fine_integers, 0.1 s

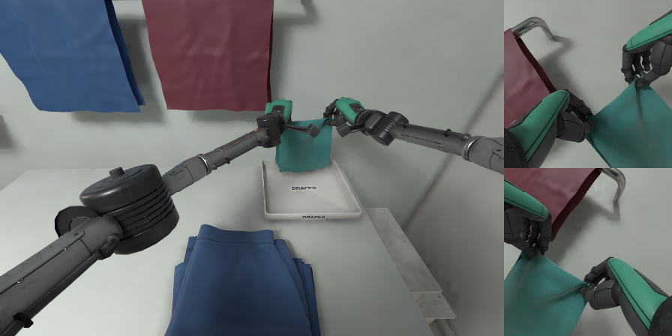R 823 -173 216, 63 27 -73, 69 25 68, 0, tips 17 43 123, 22 59 125, 4 58 125, -12 51 120, -28 54 109. L 805 -34 214, 66 -14 -74, -73 9 -68, 0, tips 16 -44 122, 20 -58 126, 4 -53 125, -12 -49 121, -27 -51 109. Base. Head 6 31. Camera 135 9 533, 79 8 -61, 10 -100 -1
82274,-17266,21637,14771,21481,8670,0,1740,4314,12264,2155,5862,12540,422,5750,12502,-1165,5100,11993,-2763,5405,10911,80510,-3372,21433,-16839,19493,-7954,0,1606,-4409,12186,2022,-5775,12617,398,-5317,12455,-1241,-4897,12146,-2719,-5086,10940,0,0,0,997,5495

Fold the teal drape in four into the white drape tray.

81899,-17210,19982,14762,21497,8682,0,1819,6529,11173,2047,4335,11878,461,4909,12113,-1161,5080,11983,-2763,5400,10912,80136,-3319,19780,-16847,19492,-7959,0,1818,-6515,11135,1969,-3929,11867,453,-4678,12139,-1241,-4892,12147,-2710,-5084,10941,-8,-1,0,994,5497
